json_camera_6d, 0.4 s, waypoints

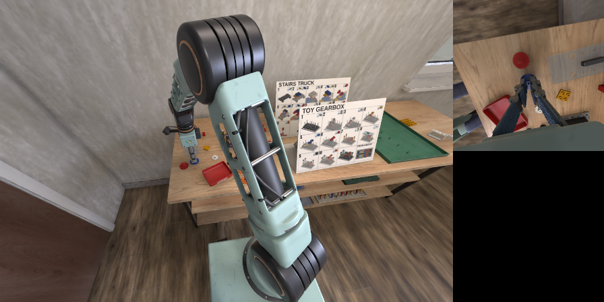R -159 33 728, 0 67 74, -26 -72 65, 10. Base. Head -8 48. Camera 605, 0 -67 -74
{"arm": {"position": [-0.159, 0.033, 0.728], "rotation": [-0.967, 0.186, -0.175, -0.255, -0.716, 0.650], "gripper": 0.010}, "base": [0.000, 0.000, 0.000], "head": [-0.138, 0.836]}

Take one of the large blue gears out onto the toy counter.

{"arm": {"position": [-0.159, 0.039, 0.734], "rotation": [-0.967, 0.187, -0.175, -0.256, -0.719, 0.646], "gripper": 0.000}, "base": [0.000, 0.000, 0.000], "head": [-0.136, 0.834]}
